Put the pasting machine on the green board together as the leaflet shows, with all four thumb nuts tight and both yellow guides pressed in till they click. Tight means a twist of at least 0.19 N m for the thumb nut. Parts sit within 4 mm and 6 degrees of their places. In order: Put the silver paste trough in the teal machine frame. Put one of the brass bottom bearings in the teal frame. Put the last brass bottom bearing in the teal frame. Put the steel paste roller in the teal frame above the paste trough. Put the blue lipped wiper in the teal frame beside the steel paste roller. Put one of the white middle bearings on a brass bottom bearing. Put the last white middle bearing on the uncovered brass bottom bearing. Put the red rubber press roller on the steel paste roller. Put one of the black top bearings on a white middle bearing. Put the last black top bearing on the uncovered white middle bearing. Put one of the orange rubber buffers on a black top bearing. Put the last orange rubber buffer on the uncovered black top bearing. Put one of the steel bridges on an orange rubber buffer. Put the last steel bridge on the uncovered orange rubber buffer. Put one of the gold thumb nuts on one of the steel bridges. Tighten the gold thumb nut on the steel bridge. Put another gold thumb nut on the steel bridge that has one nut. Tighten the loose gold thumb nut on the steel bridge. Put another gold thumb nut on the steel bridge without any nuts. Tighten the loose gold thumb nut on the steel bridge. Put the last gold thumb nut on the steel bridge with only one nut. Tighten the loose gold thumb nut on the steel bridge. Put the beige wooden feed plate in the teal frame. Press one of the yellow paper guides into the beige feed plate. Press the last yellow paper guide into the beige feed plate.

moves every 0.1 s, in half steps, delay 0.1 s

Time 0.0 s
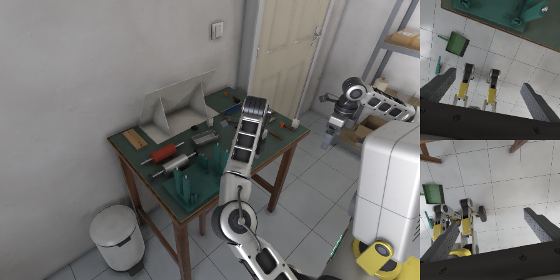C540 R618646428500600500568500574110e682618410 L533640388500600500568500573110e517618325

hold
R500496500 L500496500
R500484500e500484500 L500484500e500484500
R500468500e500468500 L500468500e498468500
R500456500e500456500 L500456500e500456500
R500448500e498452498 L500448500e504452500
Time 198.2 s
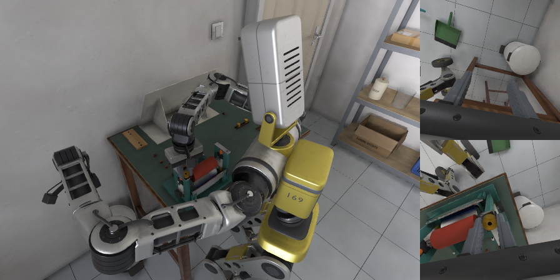C540 R483657391500600500410500456022e509607459 L411668365500600500432500573061e458614310

R498500498500614500500
R498500498500614500500
R498500498500614500500e509474495
R498500498500614500500
R496500498500612500500
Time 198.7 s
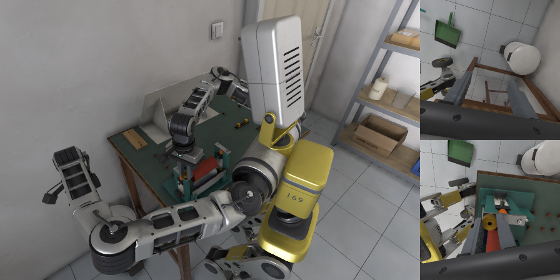C540 R484657391500600500418500557022e511601458 L411668365500600500432500573061e458615310

R496500498500612500500e511470491
R496500498500614500500
R496500498500614502500
R496500500500614502500e513470489
R496500500500614500500
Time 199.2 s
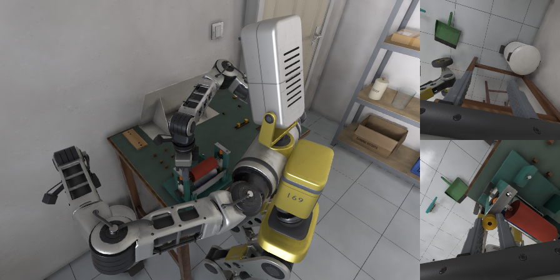C540 R484657391500600500498500600022e513594456 L411668365500600500432499573061e458615310

R496502500500614500500e516466484
R496502500502612500500
R496502502502612500500
R496502502502614500500e520468478
R496500502502606500500
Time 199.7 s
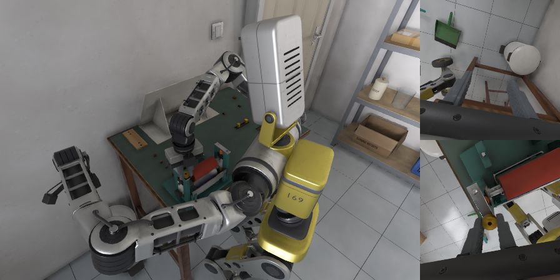C540 R484657391501600500586500551022e518586453 L411668365500600500432499573061e458614310

R498500502500566500500
R498500502500524502515
R498500502502504500509
R498500502502500500500
hold
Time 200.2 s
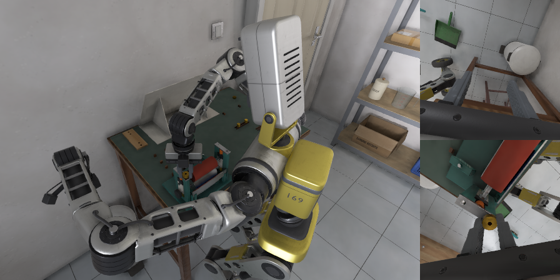C540 R484657391500600500600500502022e520581449 L411668365500600500432500573061e458615310

hold
hold
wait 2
R500502500500452500500
R500502500500406500500e484524518
R500500500500388500500
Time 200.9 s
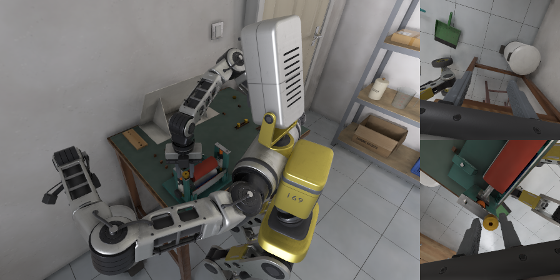C540 R483657391500600500599500516031e520583450 L411668365500600500432499573061e458615310

R500498500500388500500
R500500500500388500500e482534518
R500500500500388500500
R500500500500386500500e487528511
R500500500500386500500
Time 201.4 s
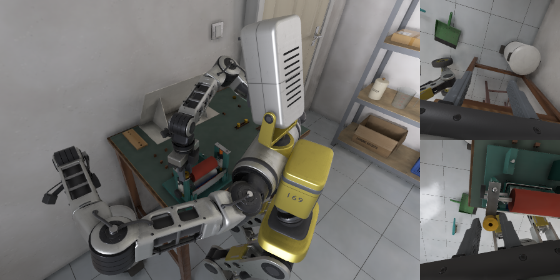C540 R483657391500600500536500593031e515591455 L411668365500600500432500573061e458615310

R500500500500388500500
R500502500500388500500e487528507
R500502500500388500500
R500500500502386500500
R500500500502386500500e492522501
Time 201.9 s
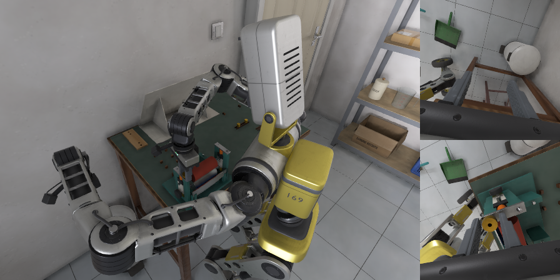C540 R483657391500600500436500577031e511599458 L411668365500600500432499573061e458614310

R500500500500388500500
R500500500500388500500
R500500500500386500500e494520501
R500500498500386500500
R500500500500388500500
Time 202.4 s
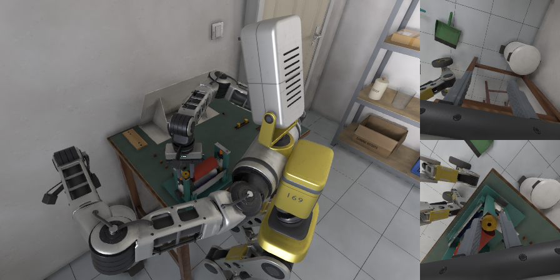C540 R483657391500600500402500482031e509606459 L411668365500600500432500573061e458615310

R500500500500388500500e494518499
R500500500500386500500
R500500500500386500500
R500502500500388500500e496514498
R500502500500388500500
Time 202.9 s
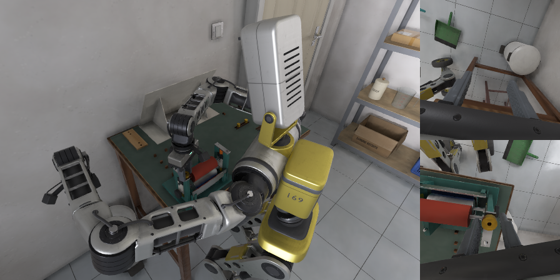C540 R483657391500600500467500405031e507611459 L411668365500600500432499573061e458614310

R500500500500386500500
R500500500500386500500e498514502
R500500500500394500500
R500498500500434502500
R500500500500476500487
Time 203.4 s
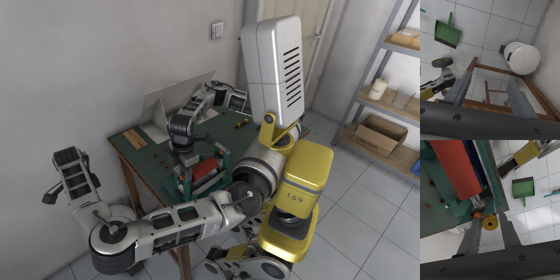C540 R483657391500600500565500424031e507615458 L411668365500600500432499573061e458614310

hold
hold
hold
R500500500500502500494
hold
hold
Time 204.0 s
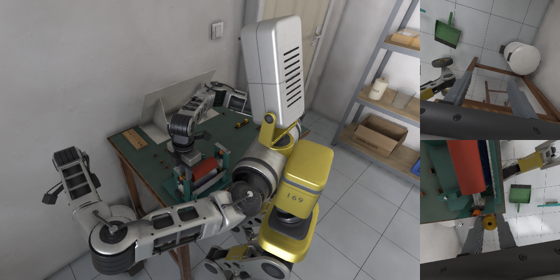C540 R483657391500600500572500431022e507615458 L411668365500600500432500573061e458615310

R500502500500546500500
R500502500500594500500e504484502
R500502500500612500500
R500502500500612500500
R500502500500612500500
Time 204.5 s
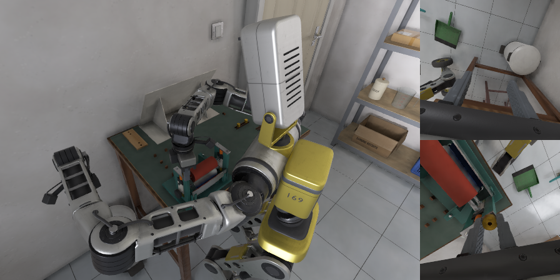C540 R483657391500600500535500406022e507613458 L411668365500600500432500573061e458615310

R500502500500614500500e504482500
R500502500500614500500
R500502498500612500500
R500502498500612500500e506480501
R500502498500614500500
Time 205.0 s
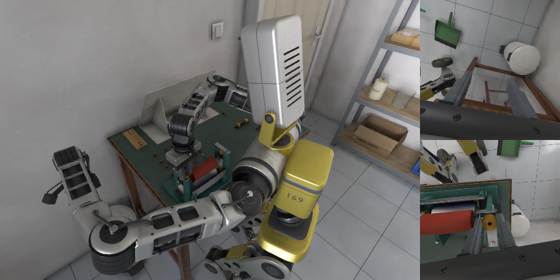C540 R483657391500600500436500423022e508609459 L411668365500600500432499573061e458614310

R498502498500614500500
R498502498500614500500e506478497
R498502498500612500500
R498502498500612500500
R498502498500614500500e509474493
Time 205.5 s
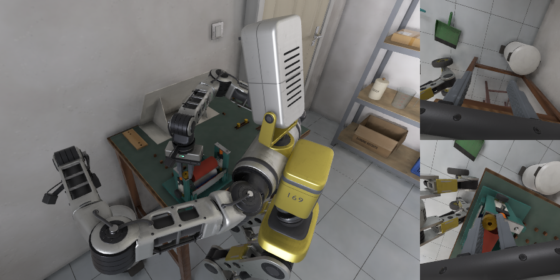C540 R484657391500600500402500518022e510603459 L411668365500600500432500573061e458614310

R496502498500614500500
R496502498500614500500
R496502498500614500500e511470491
R496502498500614500500
R496502500500612500500
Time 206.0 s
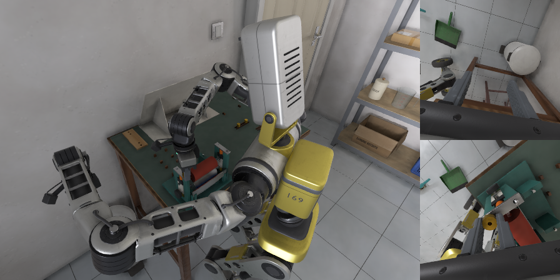C540 R484657391500600500467500594022e513596457 L411668365500600500432500573061e458615310

R496502500500612500500e513470487
R496502500500614500500
R496502500502614500500
R496502500502614500500e518466480
R496502502502614500500
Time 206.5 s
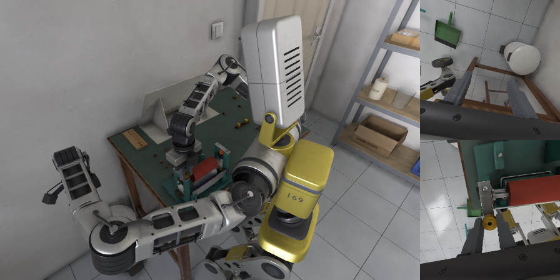C540 R484657391501600500574500568022e516588454 L411668365500600500432500573061e458614310

R498502502502606500500
R498502502502566500500
R498502502502524500514
R498502502500504500509
hold
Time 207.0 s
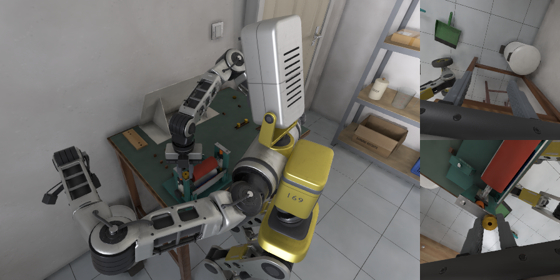C540 R483657391500600500600500502036e519582450 L411668365500600500432500573061e458614310

hold
hold
hold
R500500500500452500500e496508504
R500500500500406502500
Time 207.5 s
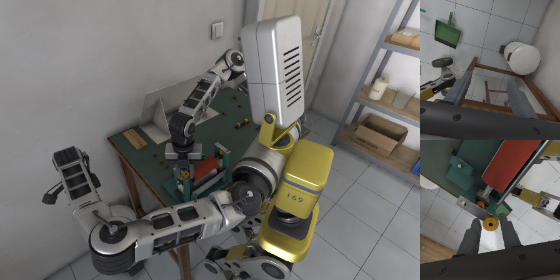C540 R483658391500600500600500502031e519583451 L411668365500600500432500573061e458614310

R500500500500388502500
R500500500500386500500e480532516
R500500500500386500500
R500500500500388500500
R500500500500388500500e485530508
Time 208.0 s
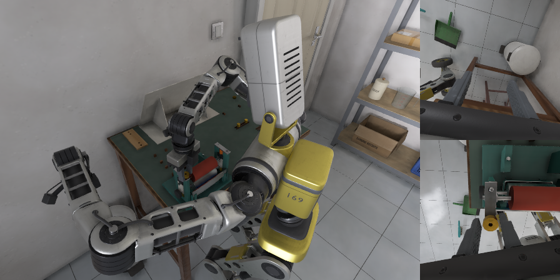C540 R483657391500600500545500589031e515590455 L411668365500600500432499573061e458614310

R500500500500388500500
R500500500500386500500
R500502500500386500500e489526505
R500500500500388500500
R500500500500388500500
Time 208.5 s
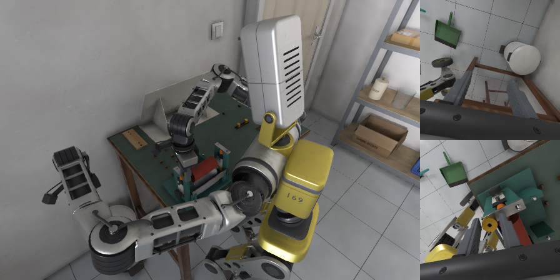C540 R483657391500600500453501588031e512598458 L411668365500600500432500573061e458615310

R500500500500386500500e492524503
R500502500500386500500
R500500498500388502500
R500500500500388502500e494518501
R500500500500386500500
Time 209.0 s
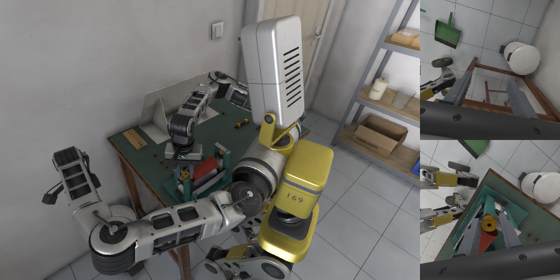C540 R483657391500600499400500493031e509605459 L411668365500600500432500573061e458615310

R500500500502386500500
R500500500500388500500e496516500
R500500500500388500500
R500500500500386500500
R500500498500386500500
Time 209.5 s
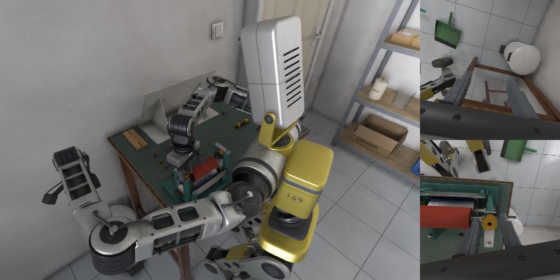C540 R483657391500600500457500410031e508610459 L411668365500600500432500573061e458615310

R500502500500388500500e498512502
R500500500500388500500
R500500500500386500500
R500500500500394500500
R500500500500434500500
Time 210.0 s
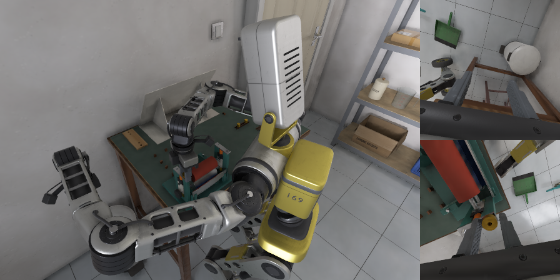C540 R483657391500600500549500413031e507615458 L411668365500600500432499573061e458615310

R500500500500476500487
R500500500
hold
hold
R500500500500500500493
R500500500500500500504
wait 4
R500500500500548500500e504488504
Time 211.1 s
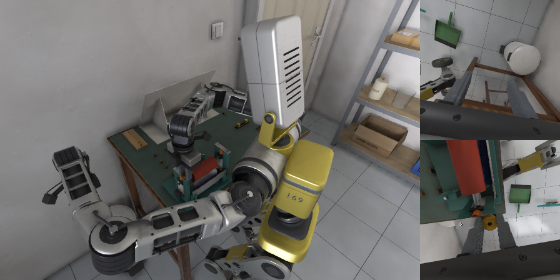C540 R483657391500600500573500431022e506616458 L411668365500600500432500573061e458615310

R500500500500594500500
R500500500500612500500
R500500500500612500500e504484502
R500500500500614500500
R500500500500614500500
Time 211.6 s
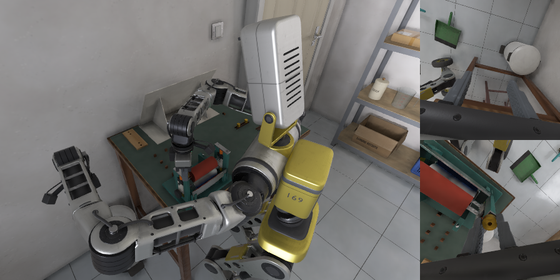C540 R483657391500600500505500400022e507613458 L411668365500600500432500573061e458615310

R500500500500612500500e504482500
R500500498500612500500
R500500498500614500500
R500500498500614500500e504482496
R500500498500614500500
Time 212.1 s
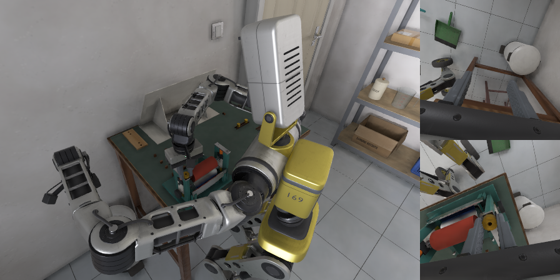C540 R483657391500600500410500456022e508609459 L411668365500600500432500573061e458614310

R498502498500612500500e507476495
R498502498500612500500
R498502498500614500500
R498502498500614500500e507474493
R496502498500614500500
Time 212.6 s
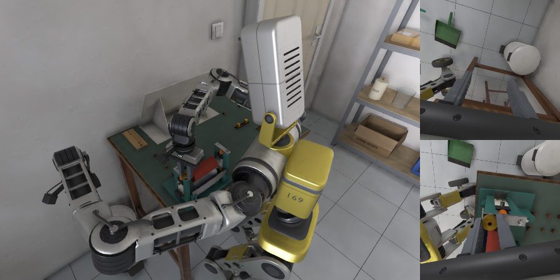C540 R484658391500600500417500557022e510603459 L411668365500600500432500573061e458615310

R496502498500614500500
R496502498500614500500e511472491
R496502498500612500500
R496502500500612500500
R496502500500614500500e513470487
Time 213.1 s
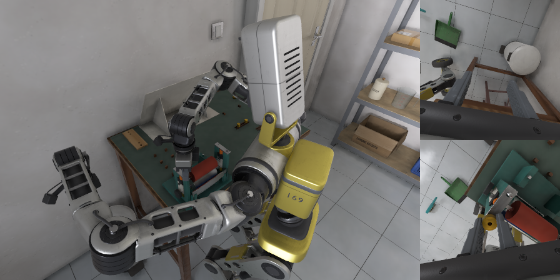C540 R484658391500600500508500600022e513595457 L411668365500600500432500573061e458615310

R496502500500614500500
R496502500500614500500
R496502502502614500500e516466482
R496502502502614500500
R496502502502606500500
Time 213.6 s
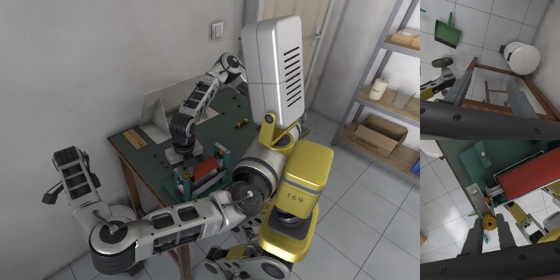C540 R484658391500600500591500541022e517587453 L411668365500600500432499573061e458614310

R498502502500566500500
R498502502500524500515
R498502502502504500509
hold
hold
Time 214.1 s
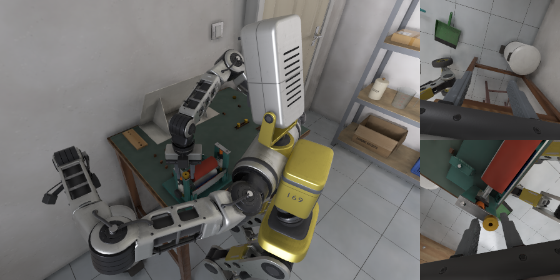C540 R483658391500600500600500502031e519583451 L411668365500600500432500573061e458614310

hold
hold
R500500500500452500500e495510508
R500500500500404500500
R500500500498386500500e484530520
R500500500500386500500
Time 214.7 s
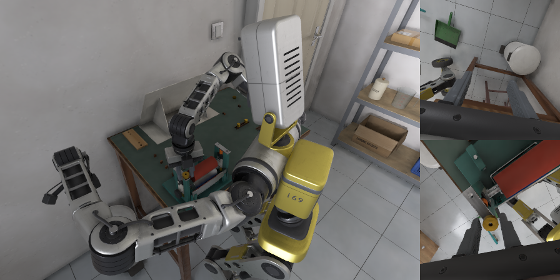C540 R483658391500600500589500546031e517586452 L411668365500600500432500573061e458615310

R500500500500386500500
R500500500500386500500e485532512
R500500500500386500500
R500500500500384500500
R500500500500384500500e489526507
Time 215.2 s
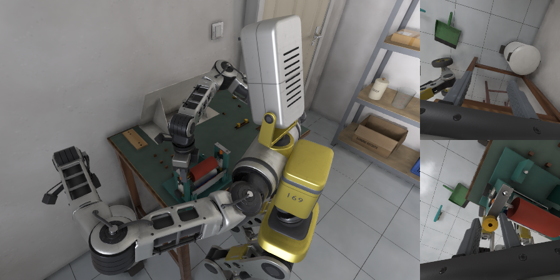C540 R483658391500600500513500599031e513595456 L411668365500600500432500573061e458615310

R500500500500386500500
R500500500500386500500
R500502500500386500500e492524503
R500500500500386500500
R500500500502386500500
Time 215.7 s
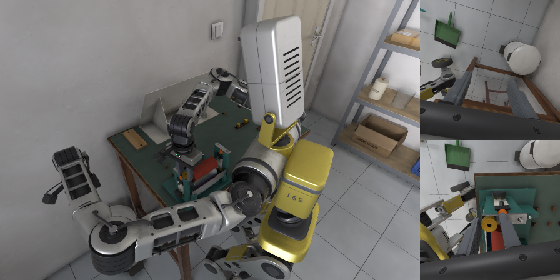C540 R483658391500600500414500550031e510602458 L411668365500600500432500573061e458615310

R500500500500386500500e492520499
R500500498500386500500
R500500500500384500500
R500502500500384500500e496518502
R500500500500386500500
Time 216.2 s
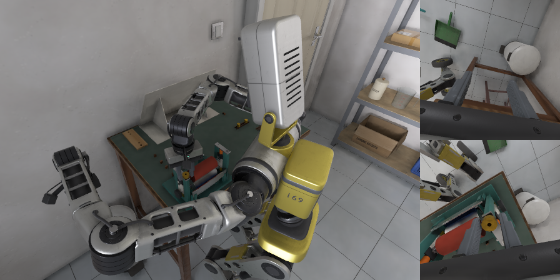C540 R483658391500600500410500457031e508608459 L411668365500600500432499573061e458614310

R500500500500386500500
R500500500500386500500
R500500500500394500500e498512502
R500500500500432500500
R500500500500474500469
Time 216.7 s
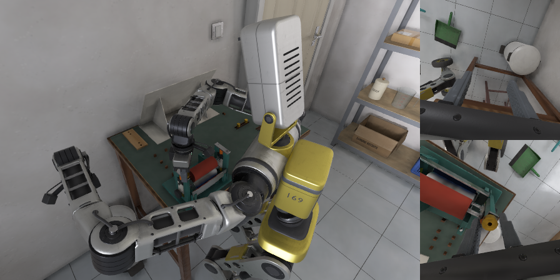C540 R483658391500600500498500400031e507613458 L411668365500600500432499573061e458615310

hold
hold
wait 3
R500500500500546500500
R500500500500592500500
R500500500500610502500e506478503
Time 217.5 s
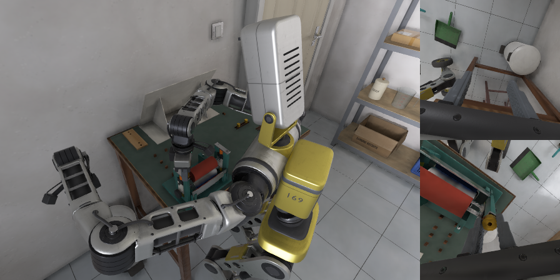C540 R483658391500600500499500400022e507613458 L411668365500600500432500573061e458615310

R500500498500610502500
R500500498500610500500
R500500498500610500500
R500500498500610500500e506480501
R498500498500610500500
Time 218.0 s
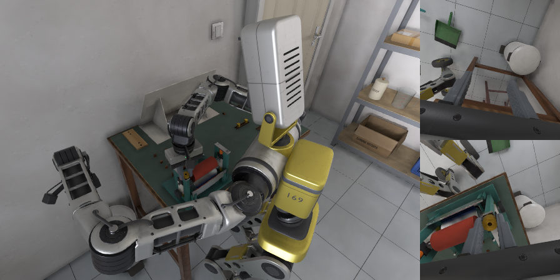C540 R483658391500600500410500457022e508609459 L411668365500600500432500573061e458615310

R498500498500610500500
R498500498500610500500e507476495
R498500498500610500500
R498500498500610500500
R496500498500610500500e509474493
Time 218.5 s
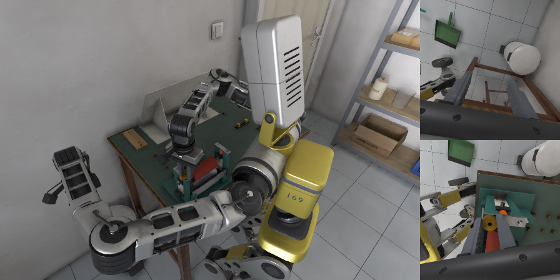C540 R484658391500600500416500555022e510603458 L411668365500600500432500573061e458615310

R496500498500610500500
R496500498500610500500
R496500500500608500500e511472491
R496500500500590502500
R496500500502564502500
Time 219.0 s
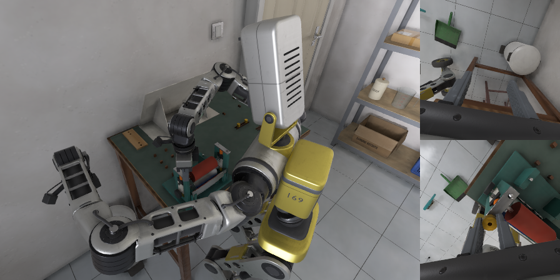C540 R484658391501600500503500600022e513596457 L411668365500600500432500573061e458615310

R496500500500536500500
hold
hold
R496500500500502502514
R496500500500502502510
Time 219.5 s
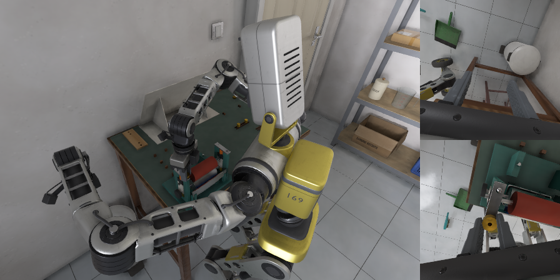C540 R484658391501600500532500595022e514594456 L411668365500600500432500573061e458615310

hold
hold
hold
R500500500500500500506
hold
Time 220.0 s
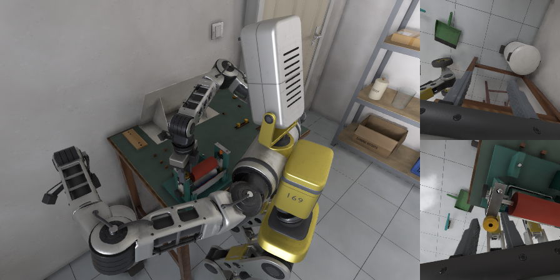C540 R483658391500600500533500594033e514594456 L411668365500600500432500573061e458615310

hold
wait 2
R502476502 L500500500500484500500
R509452513500498500500 L500500500500466500500
R532450544500488500500 L500500500500452500500
R554466578500478500506e542480581 L500502500500444500500
